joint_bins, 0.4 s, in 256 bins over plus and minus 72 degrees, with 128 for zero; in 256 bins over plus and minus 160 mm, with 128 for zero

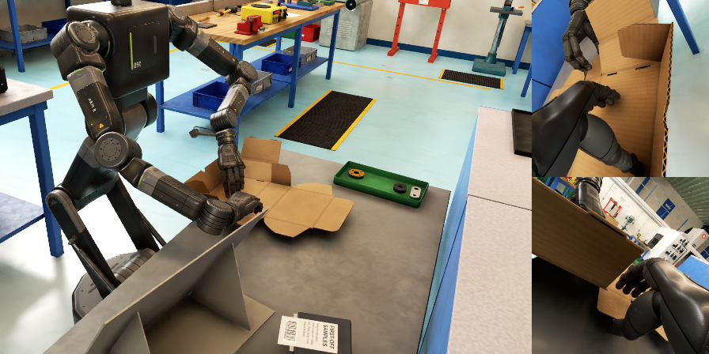R joints 41 22 -28 40 105 -84 -104, 502 -154 33, 1 53 -85, 1 85 53, 47, tips 15 15 125, 21 77 125, 4 77 125, -12 78 122, -27 80 109. L joints 47 35 -89 109 19 -43 34, 366 11 16, 16 -3 -99, -55 83 -11, 96, tips 15 13 123, 21 -106 124, 4 -103 126, -13 -107 121, -28 -103 103. Torso joints 377. Base. Camera 983 -1222 776, -33 83 -46, 91 40 8

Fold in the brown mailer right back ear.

127 133 120 155 125 139 151 123 128 128 128 128 128 128 128 128 128 128 128 128 128 128 128 132 127 126 126 139 128 126 232 128 128 128 128 128 128 128 126 128 128 128 128 128 128 128 128 128 128 128
